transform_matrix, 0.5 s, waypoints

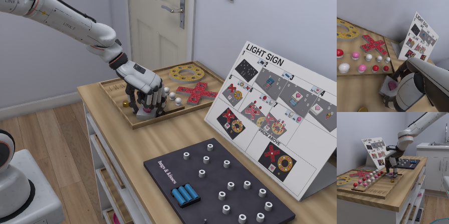R 572 59 29, 0 0 -100, 68 -73 0, 37, tips 21 26 177, 22 107 178, 9 62 96, -14 57 86, -30 58 77. Base. Camera 51 -742 639, 51 67 -54, 79 -61 0
matrix: 0.732 0.681 0.002 0.572 0.681 -0.732 -0.004 0.059 -0.001 0.004 -1.000 0.029; gripper: 0.037; thumb: 0.021 0.026 0.177; index: 0.022 0.107 0.178; middle: 0.009 0.062 0.096; ring: -0.014 0.057 0.086; little: -0.030 0.058 0.077
base: 0.000 0.000 0.000

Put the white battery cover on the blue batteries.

matrix: 0.732 0.681 0.002 0.572 0.681 -0.732 -0.004 0.059 -0.001 0.004 -1.000 0.034; gripper: 0.022; thumb: 0.022 0.036 0.176; index: 0.023 0.096 0.177; middle: 0.009 0.063 0.090; ring: -0.014 0.060 0.080; little: -0.030 0.059 0.073
